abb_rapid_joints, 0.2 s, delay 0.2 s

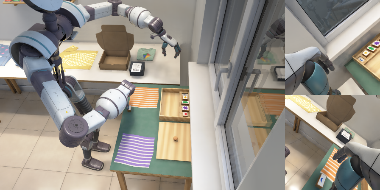R joints 73 43 -94 117 83 -47 -34, 425 11 118, 0 0 -100, -21 98 0, 117, tips 22 -11 153, 30 127 154, 6 127 154. L joints 56 71 -54 110 54 -59 38, 659 401 256, 1 1 -100, -100 6 -1, 60, tips 21 -18 153, 30 -98 155, 6 -98 155. Torso joints 563. Camera 837 -1026 1270, -20 68 -71, 97 23 -5
T_ROB_R: MoveAbsJ [72.8,43.0,-94.2,117.5,83.2,-47.5,-33.9], vmax, fine, tool0;
T_ROB_R: g_MoveTo 117.4;
T_ROB_R: Set_thumb [21.6,-10.9,152.5];
T_ROB_R: Set_index [29.8,126.7,154.3];
T_ROB_R: Set_middle [5.8,127.1,154.5];
T_ROB_L: MoveAbsJ [56.1,70.5,-54.3,109.8,54.2,-58.9,37.5], vmax, fine, tool0;
T_ROB_L: g_MoveTo 60.1;
T_ROB_L: Set_thumb [21.3,-17.8,153.3];
T_ROB_L: Set_index [30.2,-98.5,154.7];
T_ROB_L: Set_middle [6.0,-98.2,154.8];
Set_torso [563.1];

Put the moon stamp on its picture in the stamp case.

T_ROB_R: MoveAbsJ [70.1,41.7,-95.4,115.2,80.7,-45.6,-34.6], vmax, fine, tool0;
T_ROB_R: g_MoveTo 85.4;
T_ROB_R: Set_thumb [21.7,6.3,153.3];
T_ROB_R: Set_index [29.8,109.8,155.0];
T_ROB_R: Set_middle [5.8,109.5,154.4];
T_ROB_L: Set_thumb [21.2,-17.9,153.3];
T_ROB_L: Set_index [30.2,-98.0,154.7];
T_ROB_L: Set_middle [6.0,-97.6,154.7];
